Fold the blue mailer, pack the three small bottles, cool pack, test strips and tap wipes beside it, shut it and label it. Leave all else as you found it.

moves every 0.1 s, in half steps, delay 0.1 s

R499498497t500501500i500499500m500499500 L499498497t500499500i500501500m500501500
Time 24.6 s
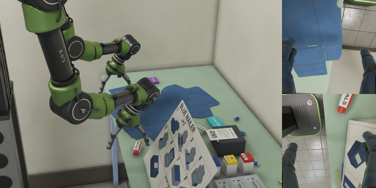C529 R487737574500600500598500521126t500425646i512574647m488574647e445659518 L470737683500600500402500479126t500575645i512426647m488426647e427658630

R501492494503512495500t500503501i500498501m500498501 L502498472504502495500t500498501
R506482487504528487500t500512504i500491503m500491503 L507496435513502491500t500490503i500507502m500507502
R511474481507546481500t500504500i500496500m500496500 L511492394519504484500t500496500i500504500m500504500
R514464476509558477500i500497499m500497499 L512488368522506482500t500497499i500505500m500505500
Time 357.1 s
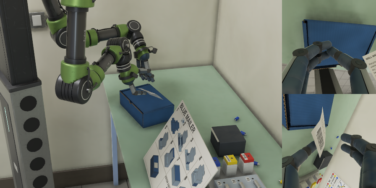C529 R506712648569565533543427553045t500469644i512531646m488532646e442667559 L506726697514597479544475414000t500503643i512497645m488497645e413667684

R495508584521536479500t500501500i500499500m500499500
R494508582521536479500t500499500i500501500m500501500 L498500499496502498500
R493508579521536479500t500501500i500499500m500499500 L498498499496500498500
R492506572520532481500t500502500i500498500m500498500
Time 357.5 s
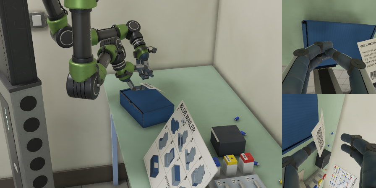C529 R506713661582552524543416535045t500469644i512531646m488532646e449669570 L506726697515596476543472414000t500500642i512499645m488498644e413667685

R494504550515522487500t500508499i500492499m500492499 Lt500482489
R494502526510512494500t500508499i500492499m500492499
Rt500507499i500492499m500492499
Rt500506499i500494499m500494499 L499500497
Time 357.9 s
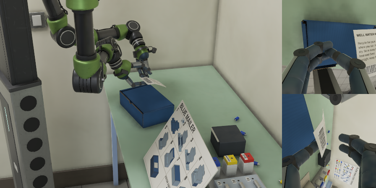C529 R505714671589542515539410520031t500476644i512525645m488525645e451670580 L506726697516595475543470415000t500500642i512499645m488498644e413667685

Rt500506499i500494499m500494499
Ri500495500m500495500
Rt500504500i500496500m500496500
Rt500504500i500496500m500496500
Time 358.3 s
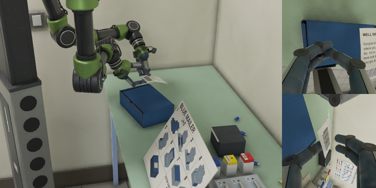C529 R505714670589542515539410520019t500482643i512518645m488518645e451670580 L506726697516595475543470415000t500500642i512499645m488498644e413667685

R501498498t500504500i500496500m500496500
Rt500504500i500496500m500496500
Rt500503500i500496500m500496500
Rt500504499i500496499m500496499
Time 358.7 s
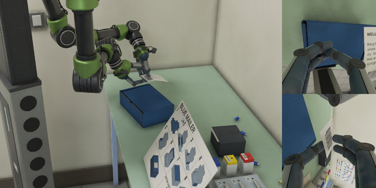C529 R505714670589542515539410520010t500487643i512514645m488514645e451670580 L506727697516595475543470415000t500500642i512499645m488498644e413667685

Ri500496499m500496499
Rt500503499
Rt500502500i500497500m500497500
Rt500502500
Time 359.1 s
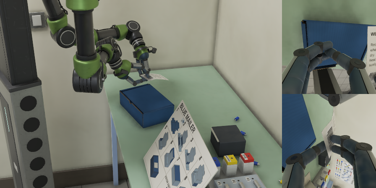C529 R505714670589542515539410520002t500491642i512510644m488510644e451670580 L506727697516595475543470415000t500500642i512499645m488498644e413667685

R494512495498502504500t500502500
R487532489496508509500t500502500i500498500m500498500
R480554486492510516500t500502500i500498500m500498500
R476566486491510518500
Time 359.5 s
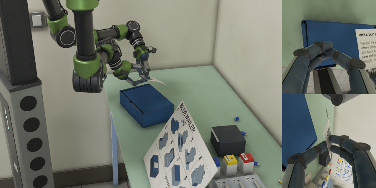C529 R504716670588545513542412520000t500492642i512508644m488508644e451670581 L506726697516595475543470415000t500500642i512499645m488498644e413667685

R477568487491506518500t500501500m500499500 L504498491
R481560489492504516500t500499501i500500501m500500501 L511500477496502498500
R486550491494502513500t500498502i500501501m500501501 L523500458495504497500
R492540494495500511500t500497502 L530504441492504498500
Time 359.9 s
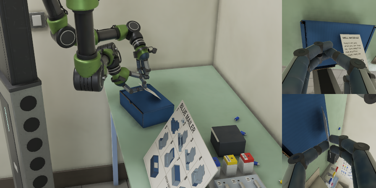C529 R501727668584554507551417523000t500492643i512508645m488508645e451670584 L507727695516595474542470415000t500500642i512499645m488498644e414667685

R496530498496500509500t500494502i500505501m500505501 L536506431490504497500
R498524499497500512500t500494502 L537510427489502495500
R498492499501500498500t500494502 L492496512502500501500
R499486497
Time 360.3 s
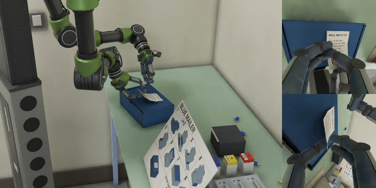C529 R501732667581558505555420525009t500486646i512512646m488512646e452670585 L512728685517594469540465415000t500500642i512499645m488498644e417666684

hold
hold
Rt500500499
Rt500501499 L498500499
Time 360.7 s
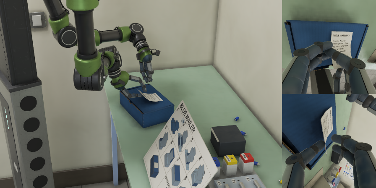C529 R500730667583556506553419524013t500484646i512513646m488513646e451670584 L509727691516595472541467415000t500500642i512499645m488498644e416667685

R499504497498500504500 L506506483498500499500
R496520498496500513500 L531522435491500496500
R494532499492500521500t500501499 L548538401486500491500
R496534500491500523500 L542548412485498490500
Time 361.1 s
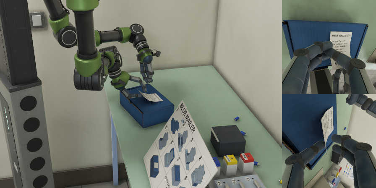C529 R500732667581559505556421525012t500484646i512513646m488513646e452670586 L512729686517594469541465416000t500500642i512499645m488498644e417666684

R496526498493500519500t500502500 L524550445488496492500
R499514497494500513500 L509546477495496493500
L499540493
R499502497498500504500 L497532496498498495500
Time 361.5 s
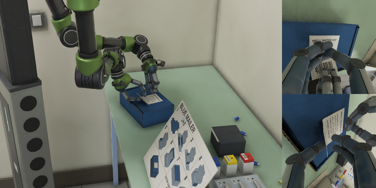C529 R500737667574567503563428528010t500486645i512513646m488513646e452669588 L516737677521591464540459418000t500500642i512499645m488498644e420666683

L498526499
L501522498
L501518498
Rt500499500 L500514500
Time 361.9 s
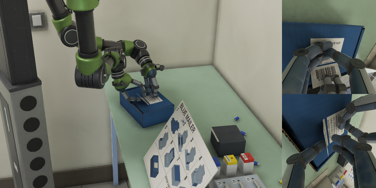C529 R500737667574568502564429528010t500487645i512513646m488513646e452669588 L516741677523590464540457419000t500500642i512499645m488498644e421665684

L498508499500502500500
R500498500
hold
hold
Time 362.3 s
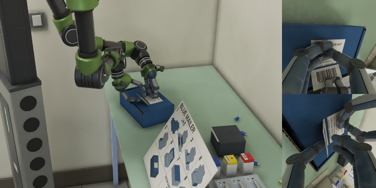C529 R500737667574567502564429528011t500486645i512513646m488513646e453669588 L517741677523590463539457419000t500500642i512500644m488499644e422665684

hold
hold
hold
R501500498496500509500
R501502498489500523500
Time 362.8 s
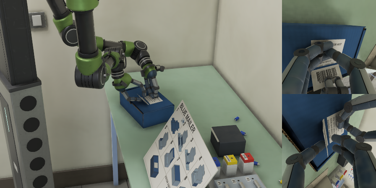C529 R500737667574568502564429528011t500486645i512513646m488513646e453669589 L517741677523590463539457419000t500500642i512500644m488499644e422665684

R503504499483500536500
R503506499481500544500t500500501
R503504499481500544500
R503504499483500545500
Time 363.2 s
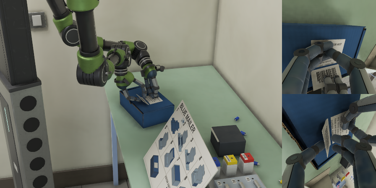C529 R500738667560580496576445534010t500486646i512513646m488513646e456668595 L517741677523590463539457419000t500500642i512500644m488500644e422665684

R501504498486500538500
R502504496492502531500
R498504495496502522500
R495502493499502515500t500500499
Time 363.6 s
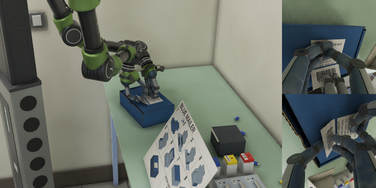C529 R500739667542590490586464537011t500486646i512513646m488513646e459667601 L517742677523590463539457419000t500500642i512500644m488500644e422665684

R492500494
R489500495
R488500492
R486500491
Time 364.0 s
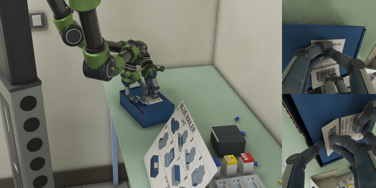C529 R498739666538592490588468536011t500486645i512513646m488513646e459667600 L517741677523590463539457419000t500500642i512500644m488499644e422665684

R486500491
R486498491
R487498494
R491498496
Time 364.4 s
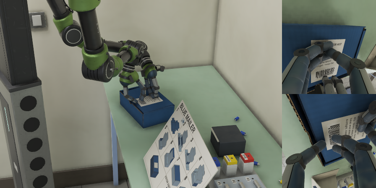C529 R496739665538592490588468537011t500486645i512514646m488513646e458668598 L517742677523590463539457419000t500500642i512500644m488499644e422665684

R495500497502502501500
hold
hold
R499498497500500500500
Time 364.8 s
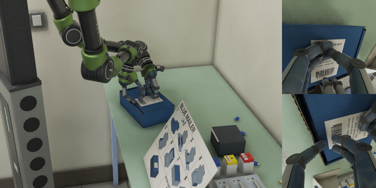C529 R495739665537592490588468536011t500486645i512514646m488513646e458668598 L517742677523590463539457419000t500500642i512500644m488499644e422665684

Rt500499500m500501500 L497506496501500503500
R494486495504496495500 L497500496508500506500
R486472491513492491500t500497500i500503500m500503500 L498492495520500510500
R473450483522486486500t500496500i500504500m500504500 L489482490523500511500
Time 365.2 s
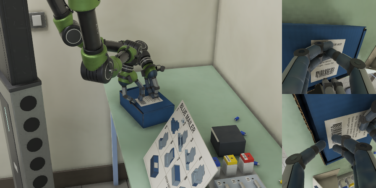C529 R495737664539592493587466536013t500484645i512514646m488514646e457668595 L517741677521592466540461417000t500500642i512500644m488499644e422665684

R462432473527482486500t500497500i500503500m500503500 L476476484520500510500
R462422455528478487500t500493500i500508500m500507500 L457478475513500506500
R468424438528474489500t500497500i500503500m500503500 L439490466506500505500
R480430422524472492500t500490500i500510500m500510500 L441504470
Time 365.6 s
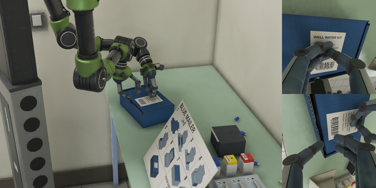C529 R490726659545589511580454540025t500478645i512520646m488520646e450670578 L511739674516595475542470414000t500500642i512499644m488499644e414667680

R493434412520470492500t500497500i500503500m500503500 L456516477
R501440405514470494500t500490500i500510500m500510500 L476522486
R507444401512470494500t500498500i500503500m500503500 L488524492500498500500
R509452402507474495500t500490500i500510500m500510500 L496518498
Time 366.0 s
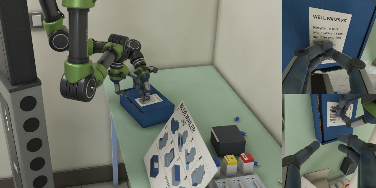C529 R489717647545585526572448546039t500471646i512527647m488527646e444668564 L506741671515596475542471414000t500500642i512499644m488499644e409668678

R510456409504476495500t500490500i500510500m500510500
R508466424504478495500 L496500500
R509474440504480497500 L496490500501500498500
R507482457503482499500 L486484493
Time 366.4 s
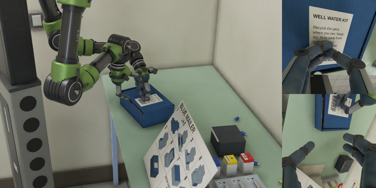C529 R491710632542583536563445555059t500461646i512537647m488537646e431663550 L506742671516596475543471414000t500500642i512499644m488499644e409668678

R504488473502484501500 L473480487498502499500
R501492485500486500500 L466492484
R500496491500488500500 L471504486499500502500
R499498497500492500500 L480516490502500501500
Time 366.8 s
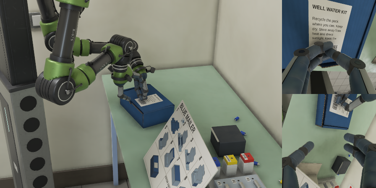C529 R492709629538583540558444559060t500461645i512538647m488538646e427662550 L502740669516595475542470414000t500500642i512499644m488499644e404669677

R500500500502494501500 L489522495
R501500503502496501500 L495518497
R500500504502496501500 L498512499
hold
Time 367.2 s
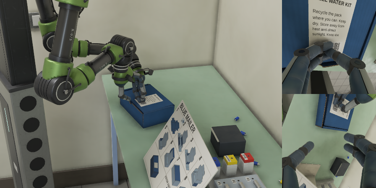C529 R492709629537583542557444561060t500461645i512538647m488538646e427662550 L501742668516596475542471414000t500500642i512500644m488499644e404669677

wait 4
R502498501
R501498503
hold
R501500503
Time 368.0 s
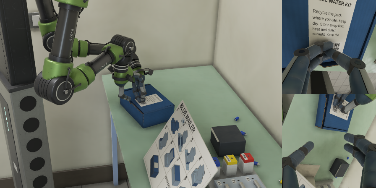C529 R492709629536583542556444561060t500461645i512538647m488538646e427662551 L501742668516596475542471414000t500500642i512500644m488499644e404669677

hold
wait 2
L498496499
L498480499503504499500t500483489i500515492
L496452500505512498500t500489493i500509495m500509495
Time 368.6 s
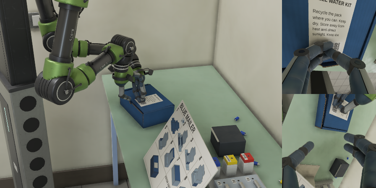C529 R492709630536583542556444561060t500461645i512538647m488538646e427662551 L501742668516596475542471414000t500500642i512499644m488499644e403669677

L492424503510520494500t500501500i500499500m500499500
L480414515515528492500t500517503i500485502m500485502
L470416530523534493500t500510504i500492502m500492502
L461426550529536494500t500516503i500485502m500486502
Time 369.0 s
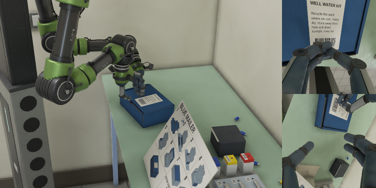C529 R492709630536583542556444561060t500461645i512538647m488538646e427662551 L499731669517596479531475408000t500508643i512493646m488492645e400670676

L454434564536536495500t500506501i500494501m500494501
R498500499 L445442578541534498500t500512500i500488500m500488500
L439446586543530498500t500503500i500497500m500497500
L434448591545526499500t500510500i500490500m500490500
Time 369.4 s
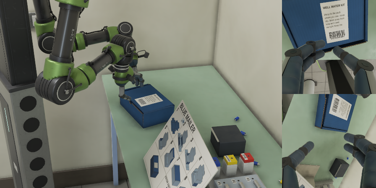C529 R492709630536583542556444561060t500461645i512538647m488538646e427662551 L492720680517598495512493401022t500520645i512481647m488481647e396670675

L431452593544520501500t500503500i500496500m500496500
L431452593541514502500t500511500i500489500m500489500
L436456587537510502500t500514500i500486500m500485500
L454468564526506501500m500487500
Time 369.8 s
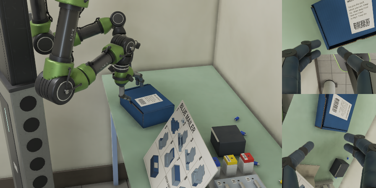C529 R492709630536583542556444561060t500461646i512538647m488538646e427662551 L481712695518597516501516401039t500529646i512473647m488473647e391670673

hold
L489494515508500502500
hold
hold
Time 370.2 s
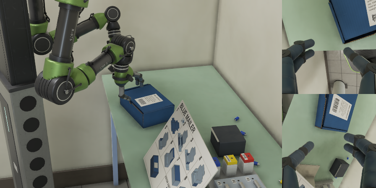C529 R492709630536583542556444561060t500461645i512538647m488538646e427662551 L477709702518595524499525403059t500539646i512463647m488462647e389670672

hold
hold
hold
hold
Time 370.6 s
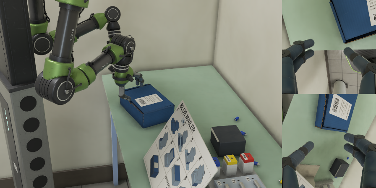C529 R492709630536583542556444561060t500461645i512538647m488538646e427662551 L477710702518595525499525403059t500539645i512463647m488462647e389670672

hold
hold
hold
hold
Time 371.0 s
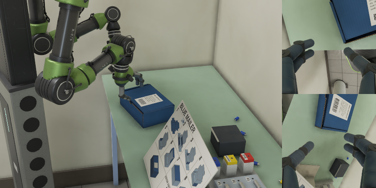C529 R492709630536583542556444561060t500461645i512538647m488538646e427662551 L477710702518595525499525403059t500539645i512463647m488462647e389670672

hold
hold
hold
hold
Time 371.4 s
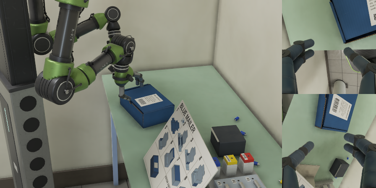C529 R492709630536583542556444561060t500461645i512538647m488538646e427662551 L477710702518595525499525403059t500539645i512463647m488462647e389670672

done
